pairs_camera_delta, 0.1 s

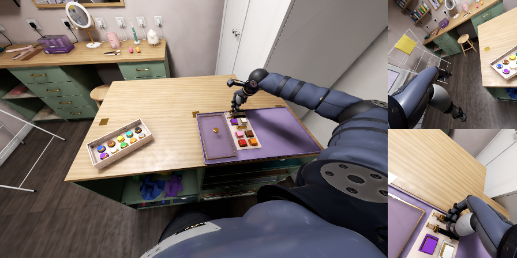R 226 -107 717, -4 79 61, -3 -61 79, 7, tips 15 35 124, 25 56 126, 7 58 125, -10 42 56, -22 42 51. L -514 82 220, 0 62 78, 60 63 -49, 96, tips 15 12 123, 21 -106 124, 4 -106 125, -13 -107 122, -28 -104 102. Camera 532, 0 -62 -78

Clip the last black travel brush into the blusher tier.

R: position x=+0 y=+4 z=+5 rotation rx=-1.4 ry=-0.5 rz=+0.3 grip=-7 thumb thumb_x=+2 thumb_y=+16 thumb_z=-6 index index_x=-2 index_y=-8 index_z=-3 middle middle_x=+0 middle_y=-6 middle_z=-3 ring ring_x=+0 ring_y=-1 ring_z=+1 little little_x=+0 little_y=+0 little_z=+0 | L: position x=+0 y=+0 z=+0
